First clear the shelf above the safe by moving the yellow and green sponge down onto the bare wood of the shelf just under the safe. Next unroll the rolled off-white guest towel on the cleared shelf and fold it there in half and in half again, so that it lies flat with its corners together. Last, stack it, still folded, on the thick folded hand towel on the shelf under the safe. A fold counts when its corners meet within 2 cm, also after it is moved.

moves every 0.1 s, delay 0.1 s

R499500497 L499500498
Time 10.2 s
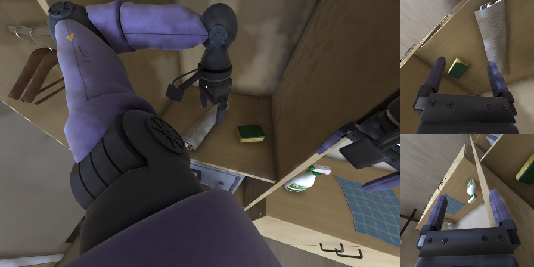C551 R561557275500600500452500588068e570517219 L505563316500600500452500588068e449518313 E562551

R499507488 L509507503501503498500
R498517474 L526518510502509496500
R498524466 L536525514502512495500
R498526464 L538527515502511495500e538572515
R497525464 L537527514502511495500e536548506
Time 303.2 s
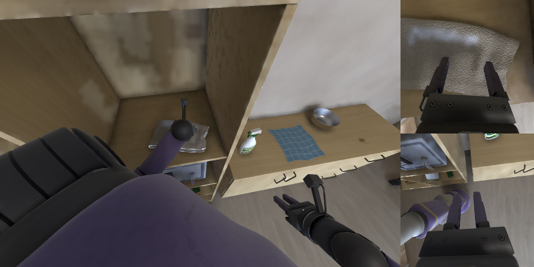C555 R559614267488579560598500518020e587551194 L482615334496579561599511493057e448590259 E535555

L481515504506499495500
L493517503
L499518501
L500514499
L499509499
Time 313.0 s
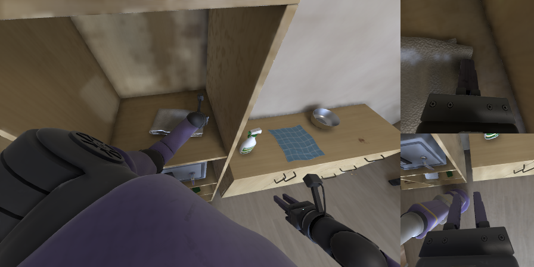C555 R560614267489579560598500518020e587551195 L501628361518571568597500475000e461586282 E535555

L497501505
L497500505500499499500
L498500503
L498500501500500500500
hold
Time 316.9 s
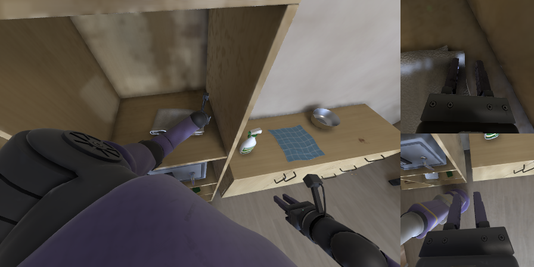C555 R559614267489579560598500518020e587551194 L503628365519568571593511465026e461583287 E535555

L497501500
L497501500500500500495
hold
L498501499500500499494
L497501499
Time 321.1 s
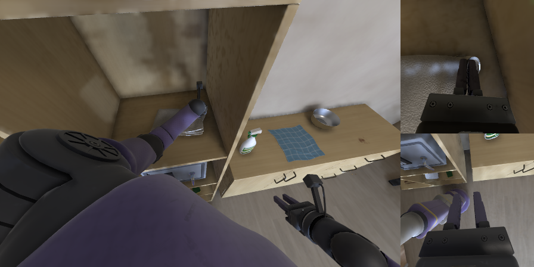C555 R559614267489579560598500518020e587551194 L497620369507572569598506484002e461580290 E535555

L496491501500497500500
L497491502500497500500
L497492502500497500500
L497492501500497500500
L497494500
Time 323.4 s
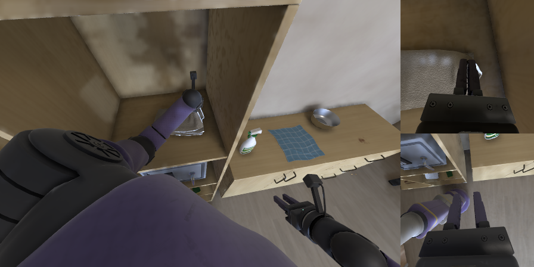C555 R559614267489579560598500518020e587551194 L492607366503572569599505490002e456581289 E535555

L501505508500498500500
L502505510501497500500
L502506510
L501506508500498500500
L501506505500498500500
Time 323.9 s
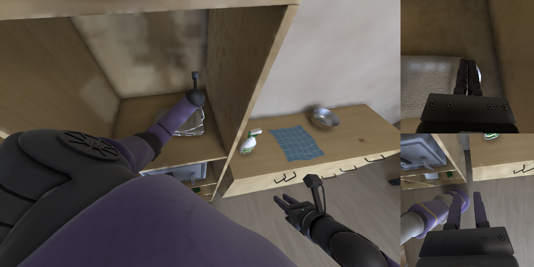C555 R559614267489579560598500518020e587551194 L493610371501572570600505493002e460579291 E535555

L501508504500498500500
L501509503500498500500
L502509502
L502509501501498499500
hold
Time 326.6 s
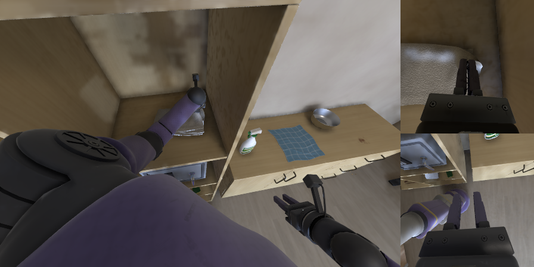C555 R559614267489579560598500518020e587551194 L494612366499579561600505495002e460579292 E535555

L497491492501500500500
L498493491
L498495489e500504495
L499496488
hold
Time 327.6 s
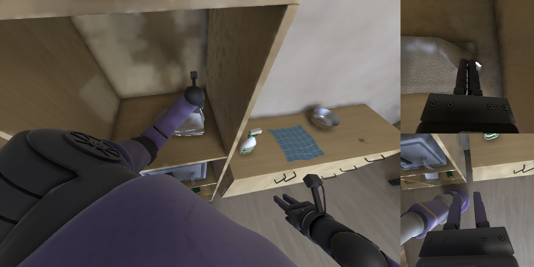C555 R559614267489579560598500518020e587551194 L492606360499579562600505494002e457581289 E535555

L497492491
L496492491499501500500
L496492491
L497493492
L498496495
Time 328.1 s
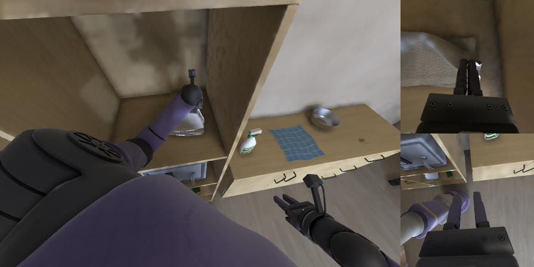C555 R559614267489579560598500518020e588551194 L491601356500579561600505493002e454581288 E535555

hold
hold
L497496495501500500500
L495493490502500500500
L493493489502499499500
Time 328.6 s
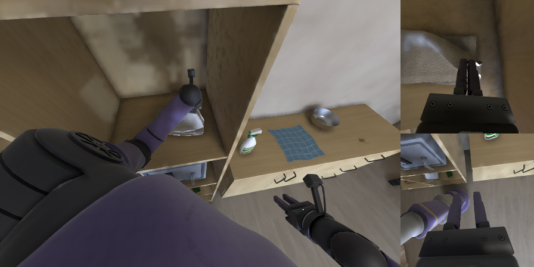C555 R559614267489579560598500518020e587551194 L490600354500578562600505493002e453581287 E535555

L493493490502499499500
L494493490
L494493490501500500500
L494494490502500500500
L494494490
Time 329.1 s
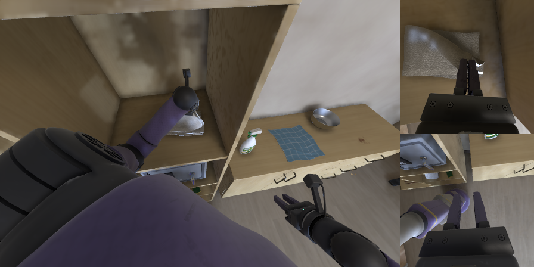C555 R560614267489579560598500518020e588551194 L487596349501576565600505494002e449582284 E535555

L496495494501500500500
hold
hold
hold
hold
hold
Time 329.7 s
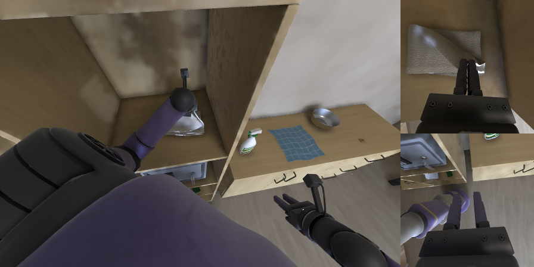C555 R560614267489579560598500518020e588551194 L486595347501575566600505494002e447582283 E535555

L501502496
L503504493
L504505493
L504506495e507504497
L505506497500500501500
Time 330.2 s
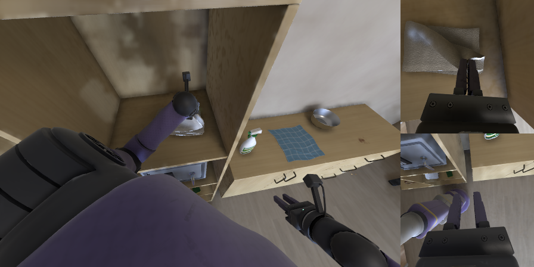C555 R560614267489579560598500518020e588551194 L488597346501575566600505494002e447583282 E535555

L505506499
L504507500
L504506500
L502503499
hold
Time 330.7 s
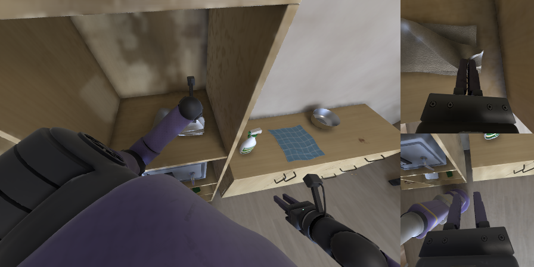C555 R560614267489579560598500518020e587551194 L491601346500575566600506494002e450584281 E535555

hold
hold
L494494500505506499500
L489488502510512498500
L487486502511513497500
L488486501510512498500
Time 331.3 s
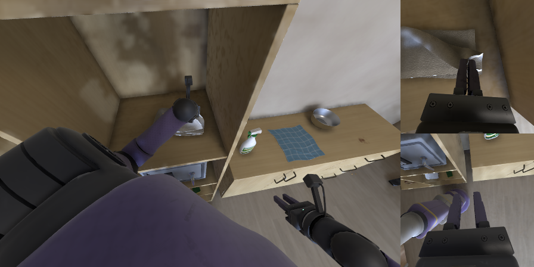C555 R559614267489579560598500518020e587551194 L489598346507570571599505485002e443583279 E535555

L493491500506508499500
hold
hold
hold
hold
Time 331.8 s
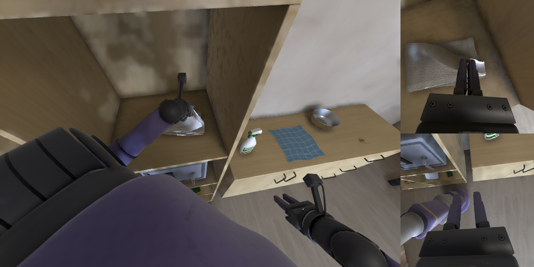C555 R560614267489579560598500518020e588551195 L486595347517563576596505474002e436580277 E535555

hold
L498499497
hold
hold
hold
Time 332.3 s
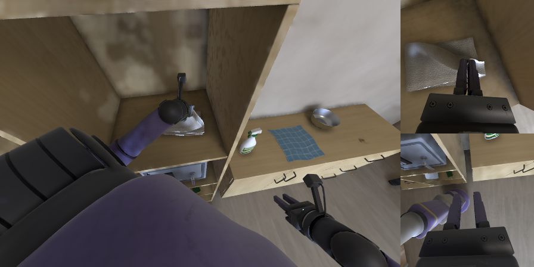C555 R560614267489579560598500518020e588551194 L486595347517563576596505474002e436580276 E535555

hold
hold
hold
R499502498 Le502504500
R499505499e499508500 Le502506501
R499508499e499511500 Le501507504
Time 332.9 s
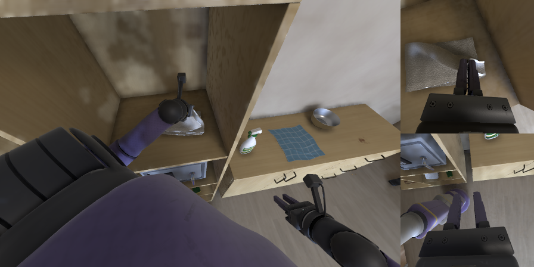C555 R560615267489579560598500518020e588551194 L486594347517563576596505474002e436580276 E535555

R499510499e500512501 L499498499e501509506
R499513499e501514501 Le501511508
R499515499e501516501 Le501513509
R499517499e501518501 Le501514510
R499518498e500519501 Le502514511
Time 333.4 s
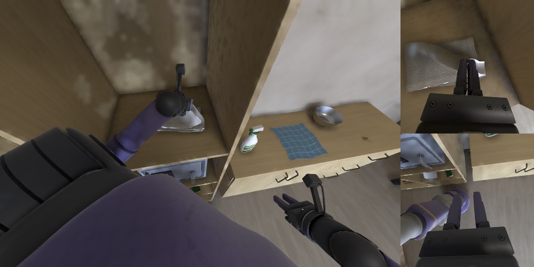C555 R560615267489579560598500518020e587551194 L486587347517563576596505474002e436578279 E535555

R499519498e500520501 Le502514511
R500519499e500520501 Le503514511
R500519499e500520502 Le503513512
R499520499e500520502 Le503513512
R499519499e500519502 Le504513512
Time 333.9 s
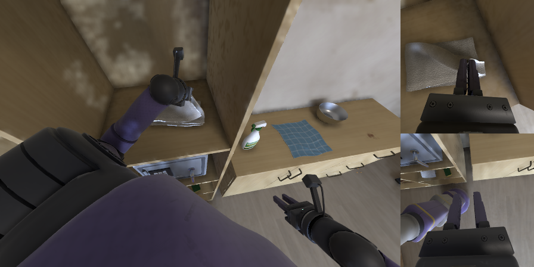C555 R560615267489579560598500518020e587551194 L486576346517563576596505474002e437575285 E535555

R499517498e501518501 Le504512512
R499516498e501518500 Le504512512
R500514499e501517500 Le505511511
R500511499e501513501 Le504509509
R499508498e501510501 L499500499501500500500e502506507
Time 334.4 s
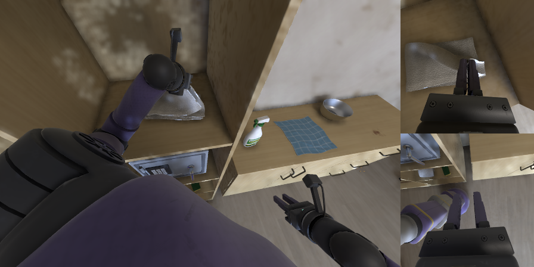C555 R560615267489579560598500518020e587551194 L486566346517563576596505474002e439572291 E535555

R499506498e500507501 Le501504504
R499503499
R499501499
hold
hold
R483491511503500503508
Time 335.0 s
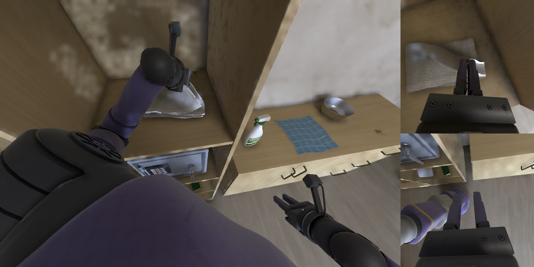C555 R559614267489579560598500518020e587552194 L486564346517562576596505474002e440571292 E535555

R466481523506500506514
R460478528507500506500 L499500499
R460479528507500506508
R460479527507500506500
R460478526507500506507
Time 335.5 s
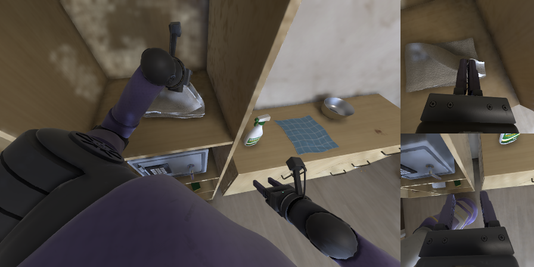C555 R543606279482572567598507518041e586559204 L486564346517563576596505474002e440571292 E535555

R461478526507500507500
R462478526507500507506
R463478526507500506500
R464479526507500506507
R466481527507501506500
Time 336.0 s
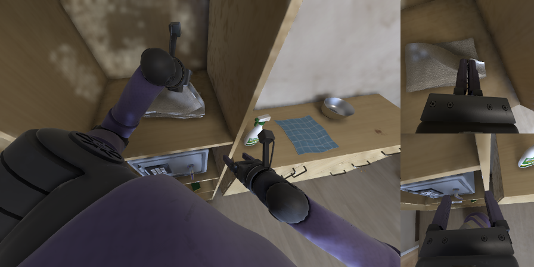C555 R522594295475560576597516520054e577569223 L486564346517563576596505474002e440571292 E535555

R470484527507501506500
R474487527507501507500
R478489527507502507500
R482492528506502506500
R484494528506502506500e476505516
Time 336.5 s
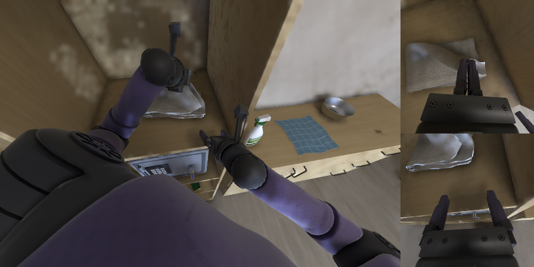C555 R505586311470547583595526520061e564574238 L486564346517563576596505474002e440571292 E535555

R486495529506503506500
R488496529505503506500
R488497529505503506500
R489498526505503505500
R494498515504502503500
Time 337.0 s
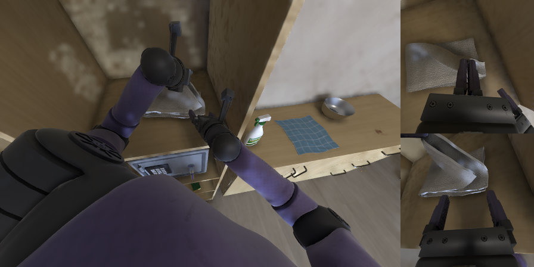C555 R497583328470535589592535518061e550575246 L486564346517563576596505474002e440571292 E535555

hold
hold
hold
hold
hold
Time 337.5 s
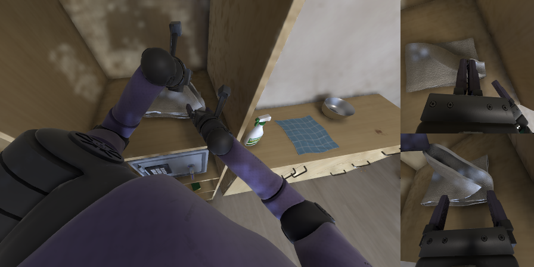C555 R495582332470531590591537517061e547575248 L486563346517562576596505474002e441571292 E535555

R501500498
hold
hold
R499501504
R497504511
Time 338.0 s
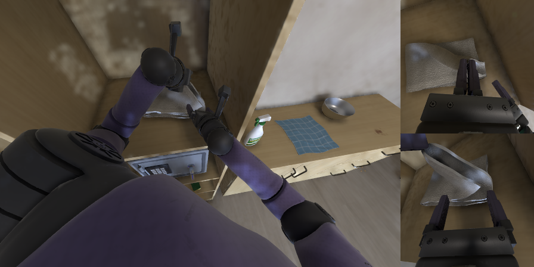C555 R495583332470531590591537517061e547575248 L486564346517563576596505474002e441571292 E535555

R495505513
R495504512
R496504512
R497504511
R498502505
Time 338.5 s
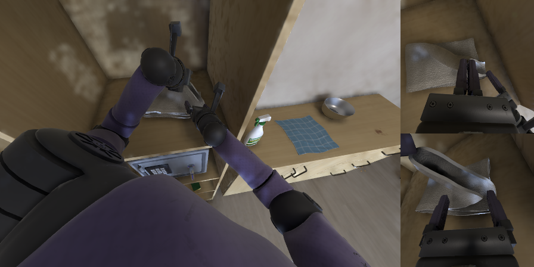C555 R493586340470531590591537517061e541572252 L486564346517563576596505474002e441571292 E535555

hold
hold
hold
hold
hold
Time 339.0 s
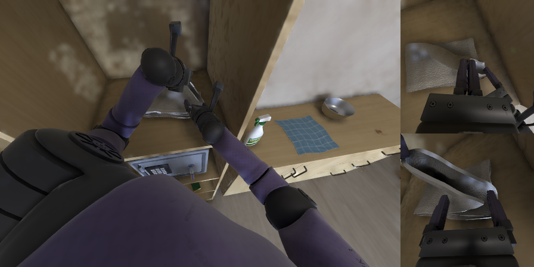C555 R492586342470531590591537517061e539571253 L486564346517563576596505474002e441571292 E535555

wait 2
R500498497500499500492
R500498497500499500484
R500498497
R499498497500500500490
hold
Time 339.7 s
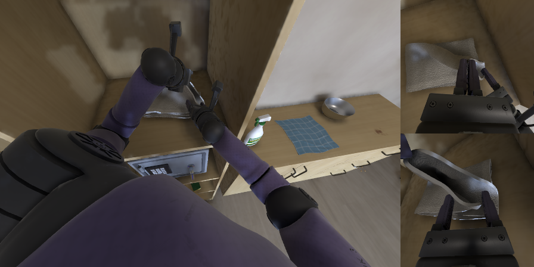C555 R492586342470531590591537518039e540571253 L486564346517563576596505474002e441571292 E535555

R499499498501500500490
R499499498
R499498497
hold
hold
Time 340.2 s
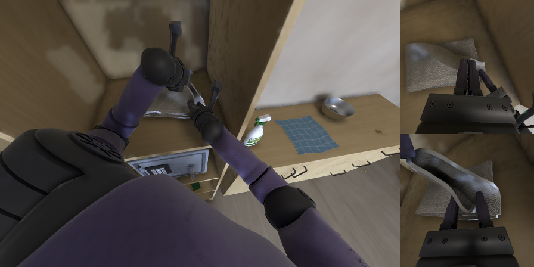C555 R491586342470531590591537518027e539571253 L486564346517563576596505474002e441571292 E535555

hold
R500499498500500500490
R500500498500500500490
R500500497500500501490
R501499497
R501499498500500500491
R500499498500500500491
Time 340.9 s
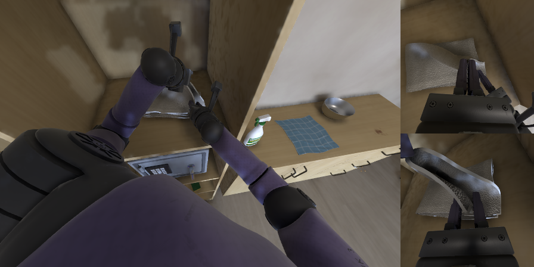C555 R491586342469531590591538518017e539571253 L486564346517563576596505474002e441571292 E535555

R500499497500501500493
hold
R501499498500500500495
R501499498
hold
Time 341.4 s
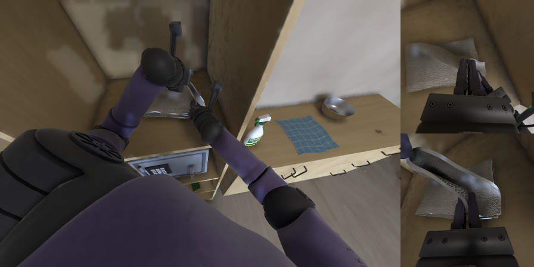C555 R491586342470531590591538517004e539571253 L486564346517563576596505474002e441571292 E535555

hold
R502500496 L504502501497501501500e500494505
R503501496 L507506505495501502500e500489510
R503501496 L507507507494500502500e503492510
R504501496 L507507507494501501500
R504500496 L508508506494501501500
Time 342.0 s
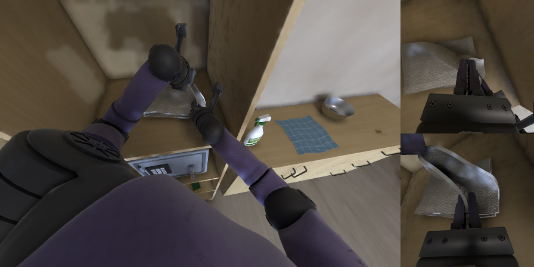C555 R492587342470531590591538517004e540571253 L489566349516568572596506473002e441568295 E535555

R503500495 L508508505495501502500e507495508
R503501495 L507508505495501502500e503492508
R503501496 L506508505495500501500e505494507
R502500496 L505509505496500501500
R502500496 L506509504497500501500
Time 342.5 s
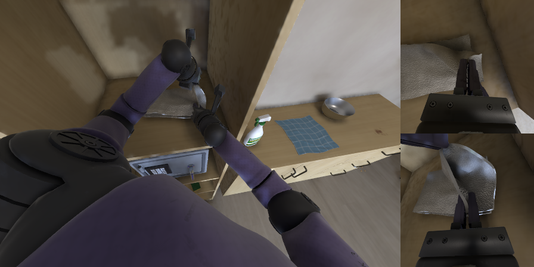C555 R494588341470531590591538517004e541572252 L492571353515576564596505471002e445566299 E535555

R503500496 L506510504497500501500
R503500496 L505510504497500501500
R502500497 L505511504498500501500
R502501497 L505510504498500501500
R502500496 L504510504498500501500
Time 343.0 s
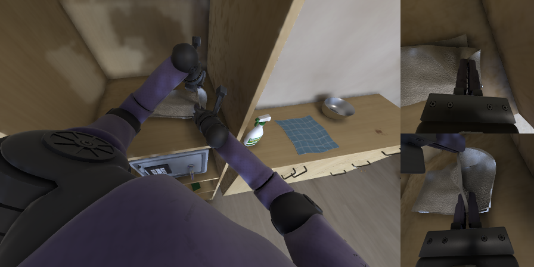C555 R495588340470531590591538517004e542573251 L495577356513580559596505471002e448566300 E535555

R502500495500500500500 L504510504498500500500
L503506501
R501499497
hold
hold
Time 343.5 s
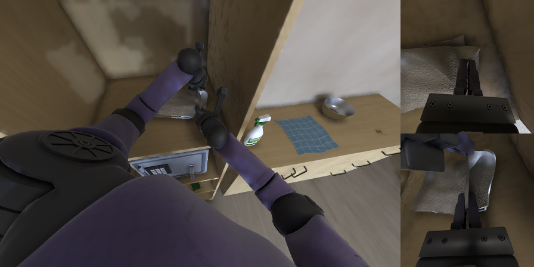C555 R495589340470531590591538517004e542573250 L497582359513582556596505471002e451567300 E535555

R501500499500500499500 L500501500500500501500
R501501501501499497500 L500503503500499501500
R501502502501499497500 L500503504500498500500
R500502503500499497500 L500503503500498500500
R500502502500499497500 L500504503
R500501501501500497500 L500503502500499501500
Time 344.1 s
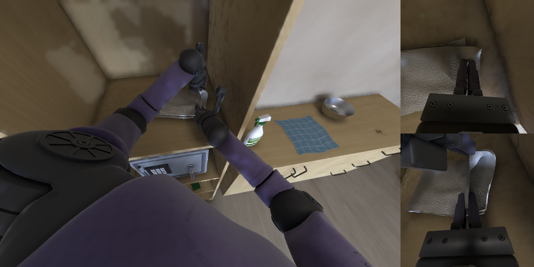C555 R495590342470532590592534519004e541571252 L497584361511582556596505474002e452567301 E535555

R501500499501500498500 L500501500
L500499498500500500500
L500499498
R500499497
hold
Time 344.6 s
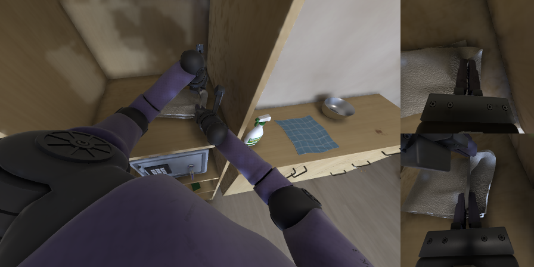C555 R495591343470533590593531520004e541571253 L497585362510583555597506474002e453567301 E535555

hold
R500498497500500500511
hold
R501497497500500500525
hold
R500497498501500500515
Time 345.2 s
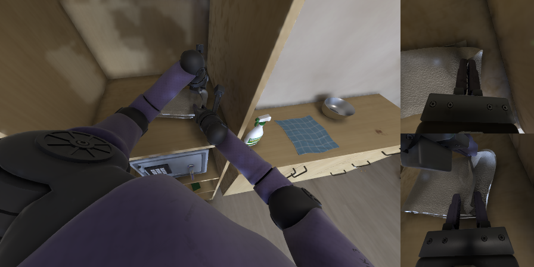C555 R495590343470533590593531520028e541570253 L497585362510583555597506474002e453567301 E535555

R500497498
R501496496
R503494489
R504493482
R506491477
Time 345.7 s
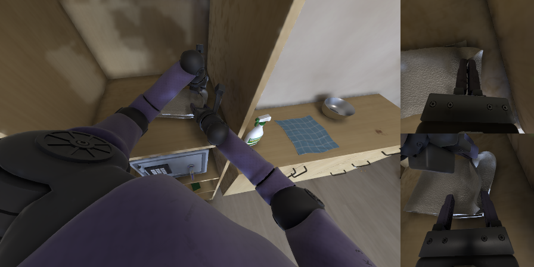C555 R496589341470532590593531520043e543571252 L497585362510583555597506474002e453567301 E535555

R507489473500500500500
R508488469e517507485
R508488469e515507485
R505492481
R501498493 L500499498
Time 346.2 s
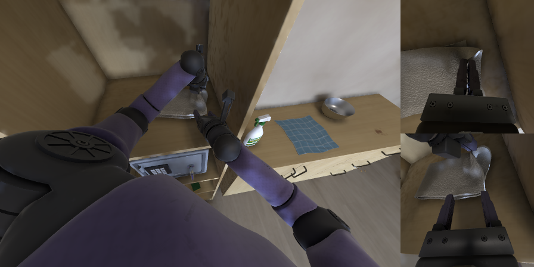C555 R499583327470532590593531520043e553575244 L497585362510583555597506474002e453567301 E535555

hold
R500499499
hold
hold
L502502498500498500500
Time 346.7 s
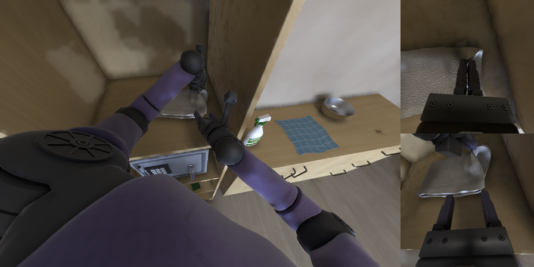C555 R500583326470532590593531520043e553575244 L497585362510583555597506474002e453567301 E535555

L502505501500496500500
L502506502501496500500
L502506502501496500500
L502506501501496499500
L502506501501496499510
